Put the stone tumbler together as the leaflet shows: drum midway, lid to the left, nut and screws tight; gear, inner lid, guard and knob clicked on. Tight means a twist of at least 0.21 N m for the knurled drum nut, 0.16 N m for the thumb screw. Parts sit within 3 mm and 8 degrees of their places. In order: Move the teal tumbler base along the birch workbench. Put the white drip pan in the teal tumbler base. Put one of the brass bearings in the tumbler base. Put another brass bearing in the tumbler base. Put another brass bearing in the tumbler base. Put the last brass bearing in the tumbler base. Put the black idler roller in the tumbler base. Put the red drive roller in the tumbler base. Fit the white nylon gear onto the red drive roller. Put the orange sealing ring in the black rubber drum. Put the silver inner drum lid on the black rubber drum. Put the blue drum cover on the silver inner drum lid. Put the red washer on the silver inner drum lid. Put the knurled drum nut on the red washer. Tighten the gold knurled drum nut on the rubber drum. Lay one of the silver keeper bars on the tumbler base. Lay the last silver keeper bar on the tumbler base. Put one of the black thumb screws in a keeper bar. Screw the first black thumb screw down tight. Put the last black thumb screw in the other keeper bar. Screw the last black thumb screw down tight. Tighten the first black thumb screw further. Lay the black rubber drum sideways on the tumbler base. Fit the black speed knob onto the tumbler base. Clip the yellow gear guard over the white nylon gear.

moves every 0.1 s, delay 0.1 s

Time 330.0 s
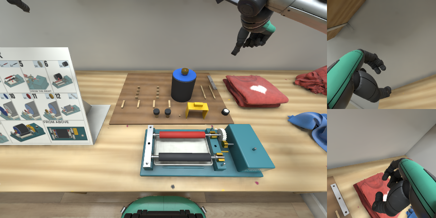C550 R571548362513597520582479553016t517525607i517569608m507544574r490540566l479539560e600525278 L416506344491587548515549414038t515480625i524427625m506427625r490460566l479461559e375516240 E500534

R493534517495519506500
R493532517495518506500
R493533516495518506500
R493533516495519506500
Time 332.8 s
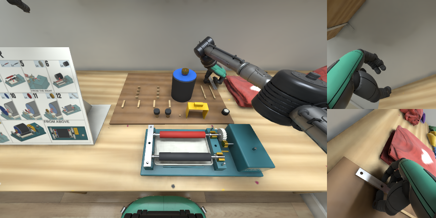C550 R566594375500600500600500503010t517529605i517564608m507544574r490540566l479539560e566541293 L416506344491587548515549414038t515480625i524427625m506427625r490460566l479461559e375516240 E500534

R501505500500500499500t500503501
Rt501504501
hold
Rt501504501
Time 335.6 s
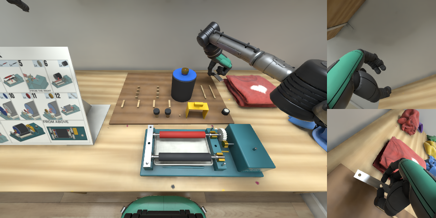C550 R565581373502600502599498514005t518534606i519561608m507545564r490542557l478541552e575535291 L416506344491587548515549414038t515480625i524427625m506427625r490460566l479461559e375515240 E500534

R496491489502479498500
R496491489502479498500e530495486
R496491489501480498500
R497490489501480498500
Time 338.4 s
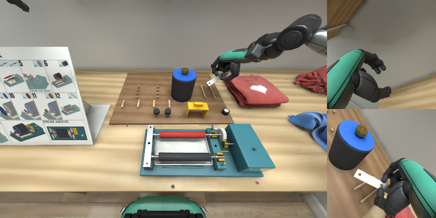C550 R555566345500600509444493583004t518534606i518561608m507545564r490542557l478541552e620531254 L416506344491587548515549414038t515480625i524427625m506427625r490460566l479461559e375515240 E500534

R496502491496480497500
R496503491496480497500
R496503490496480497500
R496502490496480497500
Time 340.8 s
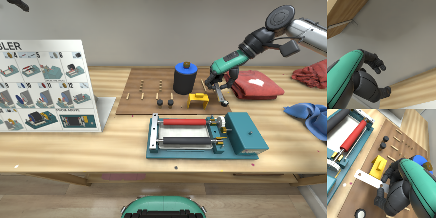C550 R551569333511599495401511508004t518534606i518561608m507545564r490542557l478541552e611532262 L416506344491587548515549414038t515480625i524427625m506427625r490460566l479461559e374515237 E500534

B439515501
B443513501
B452512501
B463509501
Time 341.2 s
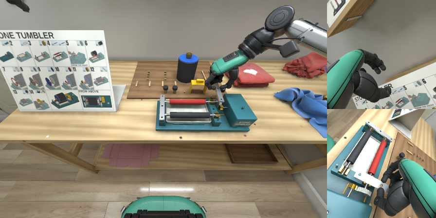C550 R551569333511599496401511508004t518534606i518561608m507545564r490542557l478541552e612533264 L416506344491587548515549414038t515480625i524427625m506427625r490460566l479461559e375516239 E500534

B477505500
hold
hold
hold
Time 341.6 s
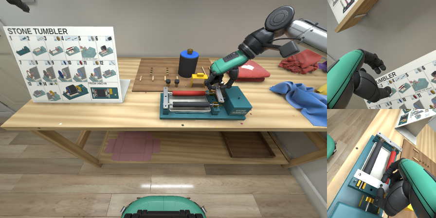C550 R551569333511599496401511508004t518534606i518561608m507545564r490542557l478541552e612533266 L416506344491587548515549414038t515480625i524427625m506427625r490460566l479461559e375516241 E500534

hold
hold
hold
hold
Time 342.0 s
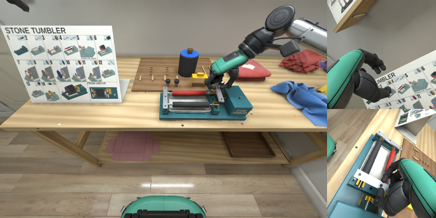C550 R551569333511599495401511508004t518534606i518561608m507545564r490542557l478541552e612532266 L416506344491587548515549414038t515480625i524427625m506427625r490460566l479461559e375515240 E500534

hold
hold
hold
R500503499498499496500
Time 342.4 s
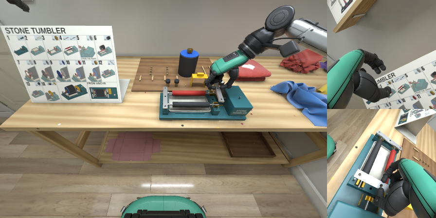C550 R551569332511599495401511508004t518534606i518561608m507545564r490542557l478541552e612532265 L416506344491587548515549414038t515480625i524427625m506427625r490460566l479461559e375515240 E500534

R500507500496499491500
R499510500494498487500
R499511500494498487500
R499510499495499490500
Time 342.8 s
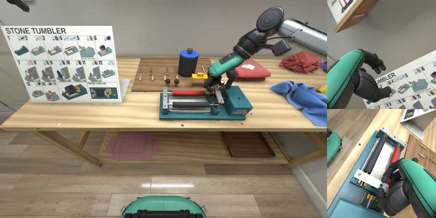C550 R551572332523597490403524505004t518534606i518561608m507545564r490542557l478541552e608532271 L416506344491587548515549414038t515480625i524427625m506427625r490460566l479461559e375515240 E500534

R500509499
R500507499
R501506500
R500503500
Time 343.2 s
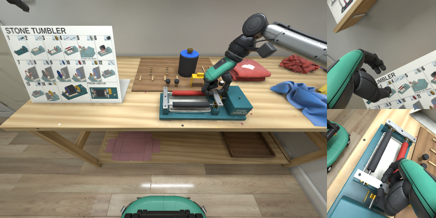C550 R551576332529595487405530503004t518534606i518561608m507545564r490542557l478541552e607532272 L416506344491587548515549414038t515480625i524427625m506427625r490460566l479461559e375515240 E500534

R500501500
hold
hold
R500501500500499499500
R501502500501499499500
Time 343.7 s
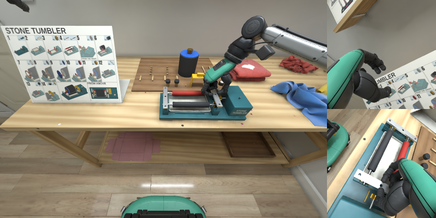C550 R551576332529595487405530503004t518534606i518561608m507545564r490542557l478541552e606532272 L416506344491587548515549414038t515480625i524427625m506427625r490460566l479461559e375515240 E500534

R500503500
R500503499
R500503499500500499500
R500503500
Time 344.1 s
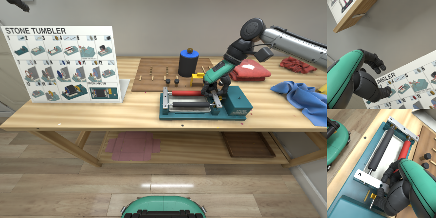C550 R551578332530595488405531503004t518534606i518561608m507545564r490542557l478541552e607533272 L416506344491587548515549414038t515480625i524427625m506427625r490460566l479461559e375515240 E500534

R500501500
hold
hold
hold
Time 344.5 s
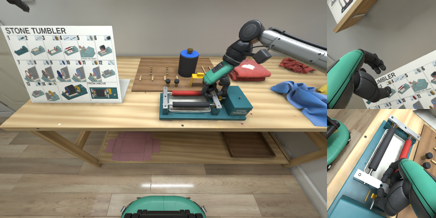C550 R551578332531594488405532503004t518534606i518561608m507545564r490542557l478541552e607533272 L416506344491587548515549414038t515480625i524427625m506427625r490460566l479461559e375515240 E500534

R500501500
R500502500
R500503499
R500503499
hold
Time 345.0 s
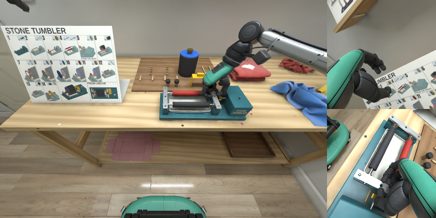C550 R551579332531594488405532503004t518534606i518561608m507545564r490542557l478541552e607533272 L416506344491587548515549414038t515480625i524427625m506427625r490460566l479461559e375515240 E500534

hold
hold
R499500500t500503499i500498500
Rt499500500i500499500
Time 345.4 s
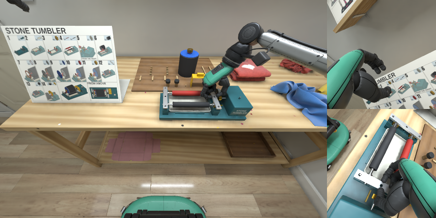C550 R551580332531594488405532503004t518534606i518561607m507545564r490542557l478541552e607534272 L416506344491587548515549414038t515480625i524427625m506427625r490460566l479461559e375515240 E500534

Rt500499500i500501500
Rt500498500i500502500
Rt501498500i500503500
R500499500t500497500i499503500m500500501
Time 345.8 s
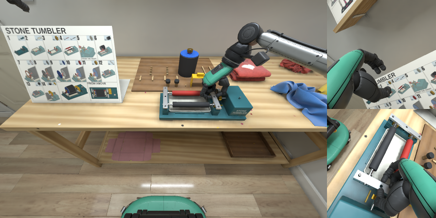C550 R551580332531594488405532503006t518532606i518562608m507545564r490542557l478541552e607534272 L416506344491587548515549414038t515480625i524427625m506427625r490460566l479461559e375515240 E500534

R500496500t500496500i500503500m500499505r500498503l501498502
R500492500i500502500m500499507r500497504l501497503
R499485499i500501500m500499507r500499506l500499505
R499478499m500500505l500500504
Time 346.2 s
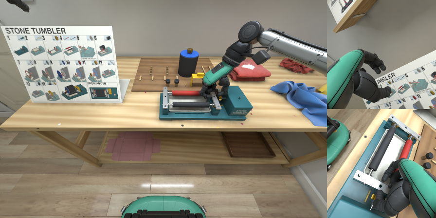C550 R551579332531594488405532503012t518528606i518566608m507544568r490540560l479539554e606533272 L416506344491587548515549414038t515480625i524427625m506427625r490460566l479461559e375515240 E500534

R500477500r500501503e499489501
R500481500m499500502r500500502l500500502
R500489500r500500502
Rm500500501l501500502
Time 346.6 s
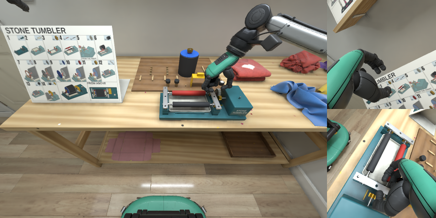C550 R551570332531594488405532503012t518528606i518566608m506543574r490541565l478539558e606529273 L416506343491587548515549414038t515480625i524427625m506427625r490460566l479461559e375515240 E500534

Rl501500501
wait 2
Rt500499501i500501502m500500501
Rt500493509i499509511m499501512
Rt500480517i501524517m498509532
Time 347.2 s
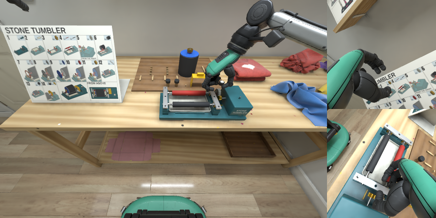C550 R551569332531594488405532503014t518527607i517567610m506543575r490541566l479539559e606529273 L416506343491587548515549414038t515480625i524427625m506427625r490460566l479461559e375515240 E500534

Rt499468515i503533513m499538546
Rt500469506i506527504m501559535
Rt498482500i506513499m502545516
Rt498492499m502527502
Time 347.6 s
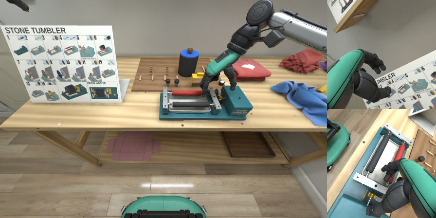C550 R551569332531594488405532503090t517493624i521604625m505590626r490541566l479539559e606529273 L416506343491587548515549414038t515480625i524427625m506427625r490460566l479461559e375515240 E500534

hold
Ri500501500
hold
R498498502501502500500t500505501i500494501m500495499
R495496505502506501500t500511502i500489501m500489500
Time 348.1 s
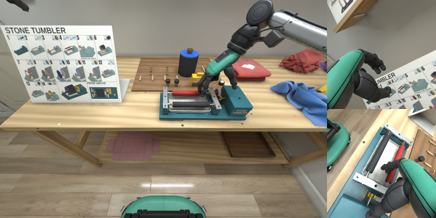C550 R551569332531594488405532503096t515488623i524605625m507606626r490541566l479539559e606529273 L416506343491587548515549414038t515480625i524427625m506427625r490460566l479461559e375515240 E500534

R490494510503511502500t500515501i500490500m500489500
R485493515504515503500t499512500i500494499m500488500
R482493518504518503500t499509500i500493499m500488500
R482496519504519503500t500510500i500490500m500488500
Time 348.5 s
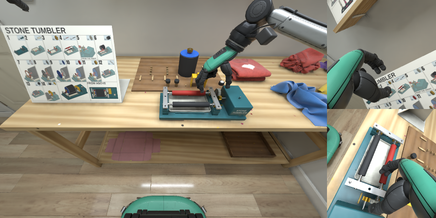C550 R547567336527595487406529517074t515503625i523592626m507593625r490541566l479539559e605529274 L416506343491587548515549414038t515480625i524427625m506427625r490460566l479461559e375515240 E500534

R482498519505519503500t500512500i500489500m500488500
R482499518505519503500i500489500m500488500
R481499517505519503500t500509500i500489500m500495500
R481500518505519503500t500502500i500495500m500495500e494496504
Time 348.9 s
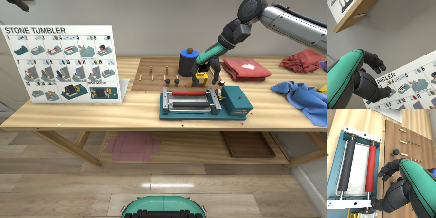C550 R539566343520597486413524543047t515516625i523579626m507577626r490541566l479539559e602528276 L416506343491587548515549414038t515480625i524427625m506427625r490460566l479461559e375515240 E500534

R481500518506519503500t500503500i500496500
R482499518506519503500t500501500m500499500
R482500518505519503500t500506499i500495499m500497499r500500499l500500499
R481500518505519503500t500501500i500499500m500499500r500499500l500500501
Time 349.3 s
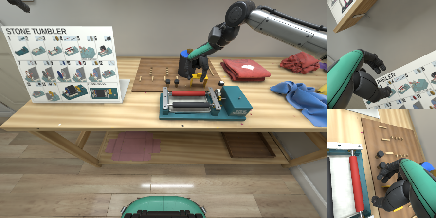C550 R530567352512599489429516569037t515520625i523572626m507572625r490541566l479539559e598527280 L416506344491587548515549414038t515480625i524427625m506427625r490460566l479461559e375516240 E500534

R481500518505519503500t500501500l500500501
R481499518505519503500r500500501
R482499518506519503500
R482499518506519503500e485495509
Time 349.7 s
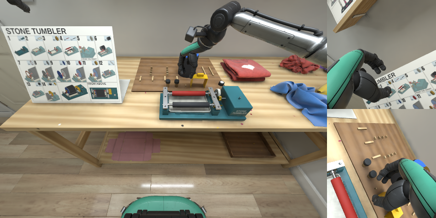C550 R523567359506600493447510584034t515522625i523571626m507571625r490540566l479539560e594527282 L416506344491587548515549414038t515480625i524427625m506427625r490460566l479461559e375516240 E500534

R482502516505518503500l500500499e484495509
R484505514504516503500
R489509511503511502500
R495512506502506501500
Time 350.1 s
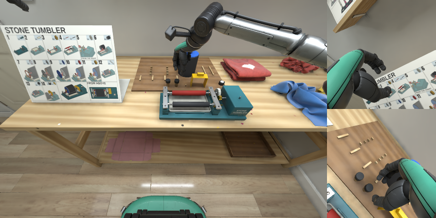C550 R516567365501600498469502595034t515522625i523571626m507571625r490540566l478539560e587525286 L416506343491587548515549414038t515480625i524427625m506427625r490460566l479461559e375515240 E500534

R498511501
R500507499
hold
hold
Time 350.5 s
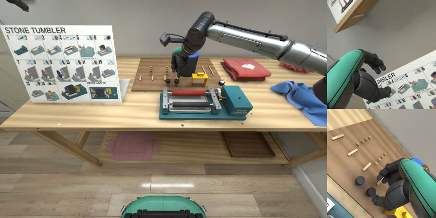C550 R514572367500600500475500597034t515522625i523571626m507571625r490540566l478539559e586527287 L416506343491587548515549414038t515480625i524427625m506427625r490460566l479461559e375515240 E500534

hold
R500504500
R501509501500499499500
R501516501
R501519501
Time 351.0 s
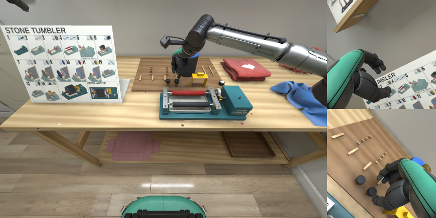C550 R515573367500600500474500597034t515522625i523571626m507571625r490540566l478539559e586528287 L416506343491587548515549414038t515480625i524427625m506427625r490460566l479461559e375515240 E500534

R501520500
R501516500
R500511500
R500507500t500503500i500496500m500497500
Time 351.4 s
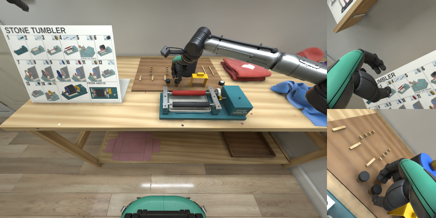C550 R515582367501600500474500596034t515522625i523571626m507571625r490540566l478539559e586532287 L416506343491587548515549414038t515480625i524427625m506427625r490460566l479461559e375515240 E500534

Rt500506500i500494500m500495500
R500502499i500494500m500494500
Rt500505500i500494500m500494500
Rt500500499i500494500m500494500
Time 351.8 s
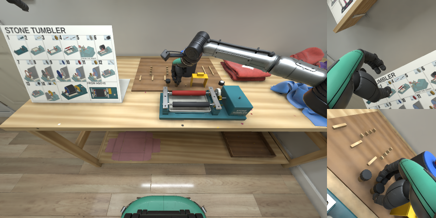C550 R515583367501600500474500596024t515527625i523565626m507566626r490540566l478539559e586532287 L416506343491587548515549414038t515480625i524427625m506427625r490460566l479461559e375515240 E500534

Rt500499500i500494500m500494500
Ri500498500m500494500
Rt501505499i500498499m500499499
Rt501511497i500497498m500499498r500500498l501500498
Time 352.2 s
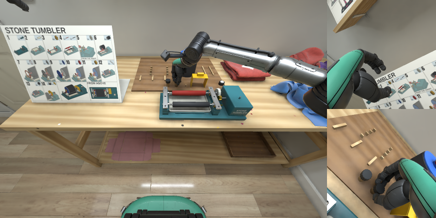C550 R515583367501600500474500596020t515525625i524560626m507560626r490540566l478539559e586532287 L416506343491587548515549414038t515480625i524427625m506427625r490460566l479461559e375515240 E500534

R500499500t501513497i499496498m499498498r500500497
R500496500m499496498r500500497l501501497
R500492500i499494498r500500497e500493500
R500487500r500500497l501500498
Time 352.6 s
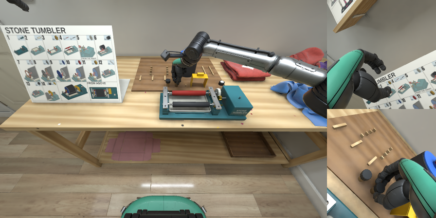C550 R515582367501600500474500596018t515528624i524561625m506561625r490540563l479540557e586531287 L416506343491587548515549414038t515480625i524427625m506427625r490460566l479461559e375515240 E500534

R500481500r500500497l500500498
R500477499r500500497l500500498
R500479500m500495498l500500498
R500484500t501511497r500501497l500501498
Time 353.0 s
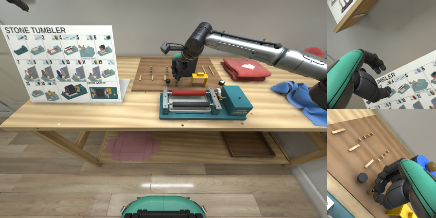C550 R515576367501600500474500596018t515528624i524560625m506561625r490540560l479540554e586528287 L416506343491587548515549414038t515480625i524427625m506427625r490460566l479461559e375515240 E500534

Rl500501498
R500496500
Rr500501499l500501499
hold
hold
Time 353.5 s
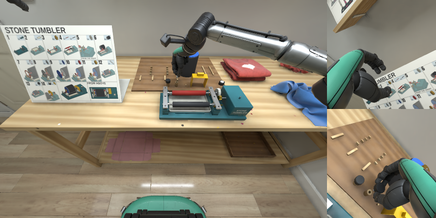C550 R515572367501600500474500596017t515528624i524560625m506561625r490542557l478541551e586527287 L416506343491587548515549414038t515480625i524427625m506427625r490460566l479461559e375515240 E500534

R499497497500496500500r499501499
R497494494500491500500
R496490490500486500500
R495488487500483500500
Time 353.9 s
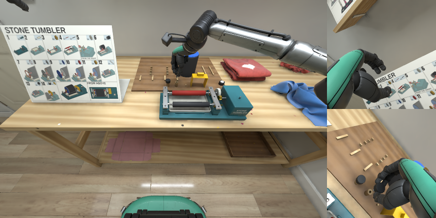C550 R514570366501600500466500594017t515528624i524560625m506561625r490542556l478542551e586527286 L416506343491587548515549414038t515480625i524427625m506427625r490460566l479461559e375515240 E500534

R495486486500481500500
R494487486500480500500e506497496
R494487487500480501500e505497497
R494487487500480501500
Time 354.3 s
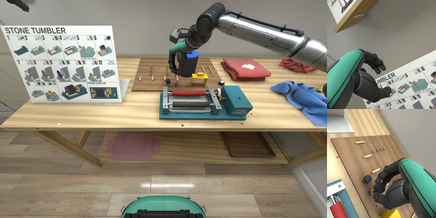C550 R512565360501600501439500579017t515528624i524560625m506561625r490542556l478542551e590526285 L416506344491587548515549414038t515480625i524427625m506427625r490460566l479461559e375515240 E500534

R495490487500481500500
R495492487499481500500
R495496486499481500500
R494499486500480500500
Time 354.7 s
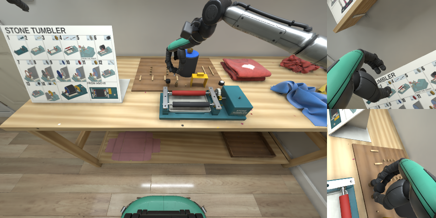C550 R510561355500600500420500560017t515528624i524560625m506561625r490542556l478542551e590528284 L416506343491587548515549414038t515480625i524427625m506427625r490460566l479461559e375515240 E500534

R494500486500480500500
R494500487500480500500
R494500487499481500500
R495500486499481500500e495502503
